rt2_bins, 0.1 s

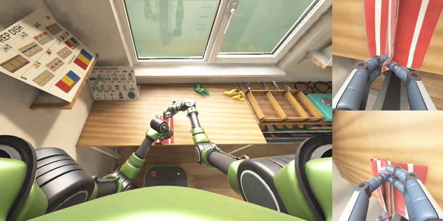R 554 6 832, 0 56 -83, 0 -83 -56, 0, tips 0 -2 145, 12 3 147, -12 0 146. L 361 25 836, 1 24 -97, -2 -97 -24, 0, tips 0 5 146, 12 -7 147, -12 -4 147. Base. Head 0 58. Camera 102 0 1640, 53 0 -85, 0 -100 0

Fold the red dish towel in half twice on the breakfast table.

0 128 126 127 129 129 128 255 128 128 128 128 128 128 128 128 128 128 127 127 128 128 128 255 128 128 128 128 128 128 128 128 128 128 128 128 128 128
